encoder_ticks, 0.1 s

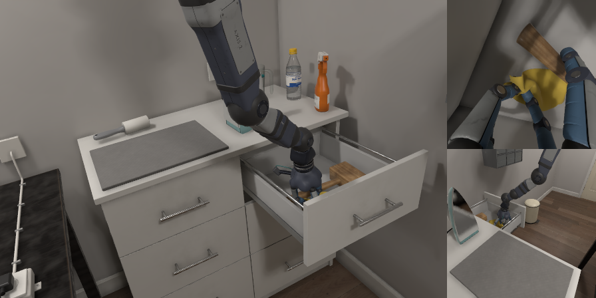R joints 99 10 47 0 -48 31, -54 -339 674, -3 -17 -99, -64 -76 15, 0, tips 0 -8 148, 90 0 145, 1 9 148, -90 0 145. Torso joints 573. Base. Camera -411 496 1359, 56 -69 -46, -80 -58 -11
3175,2164,2587,2047,1505,2396,0,0,-8,148,90,0,145,1,9,148,-90,0,145,573,0,0,2048

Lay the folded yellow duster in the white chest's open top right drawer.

3175,2166,2586,2046,1504,2396,0,0,-3,144,93,0,144,0,0,142,-90,0,145,573,0,0,2048
